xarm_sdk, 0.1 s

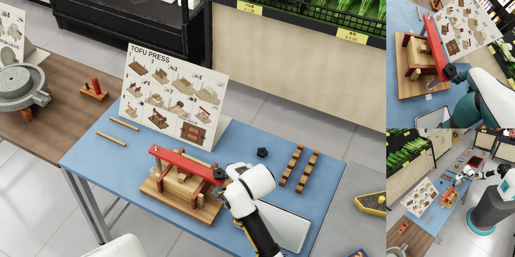R 441 -306 167, 0 -1 -100, 99 13 0, 96, tips 15 -10 123, 18 102 125, 6 105 125, -10 40 66, -22 39 59. Base. Camera -188 -115 1228, 64 -8 -76, -18 -98 -4
arm.set_servo_cartesian([441.0, -306.2, 166.9, 179.9, 0.5, 97.4])
arm.set_gripper_position(850)
arm.move_thumb(15.2, -10.5, 123.2)
arm.move_index(18.4, 102.4, 125.1)
arm.move_middle(6.1, 105.0, 125.3)
arm.move_ring(-10.0, 40.3, 65.8)
arm.move_little(-21.6, 38.9, 59.4)
base.move(0.0, 0.0, 0.0)

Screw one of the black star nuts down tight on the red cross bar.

arm.set_servo_cartesian([433.7, -276.4, 166.8, 180.0, 0.3, 98.0])
arm.move_thumb(14.5, -10.6, 123.6)
arm.move_index(20.8, 98.3, 126.1)
arm.move_middle(6.5, 105.3, 125.3)
arm.move_ring(-10.0, 40.2, 65.0)
arm.move_little(-21.2, 39.4, 59.1)
base.move(-0.1, 0.0, 0.0)
